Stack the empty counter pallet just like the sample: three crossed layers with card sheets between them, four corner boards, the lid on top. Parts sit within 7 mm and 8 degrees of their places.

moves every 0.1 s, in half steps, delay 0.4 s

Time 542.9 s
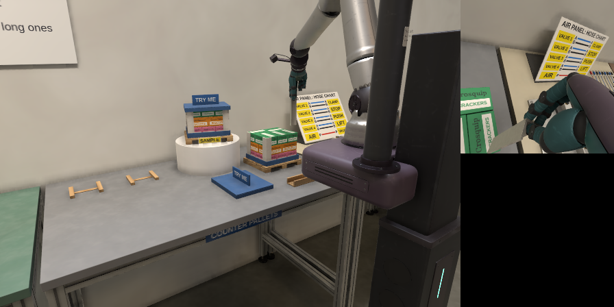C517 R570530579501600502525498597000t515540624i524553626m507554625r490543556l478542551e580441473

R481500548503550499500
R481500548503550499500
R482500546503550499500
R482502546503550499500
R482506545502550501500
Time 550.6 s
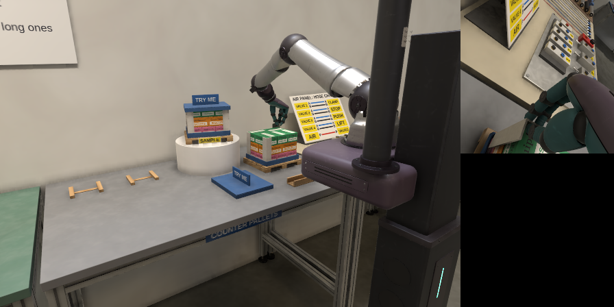C517 R559564603502600499588499547000t515540624i523553626m506553625r490543556l478542551e557482507

R503502499
R503504499
R503506499
R503506499
R503506499
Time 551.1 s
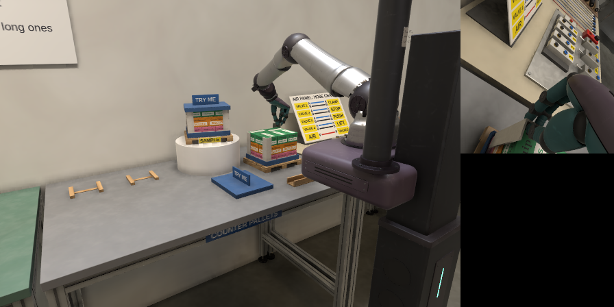C517 R559564603500600498588501547000t515539624i523553626m506553625r490543556l478542551e558482507

R501506498
R501504498
R501502498
hold
hold
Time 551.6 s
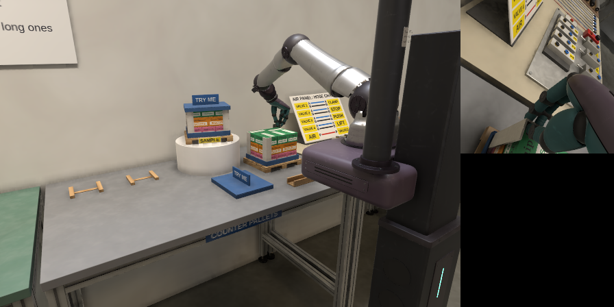C517 R559565604500600498588501547000t515539624i523553626m506553625r490543556l478542551e557483508

hold
Rt500505498i500497499m500498499
Rt500499500i500499500m500499500
Rt500498500i500502500m500502500
Rt500496500i500505500m500504500
Rt500494500i500510501m500507500r500499502l500499501
Rt500493500i500507500r500500504l501497503
Rt501493500i500503499r500499504l501498505
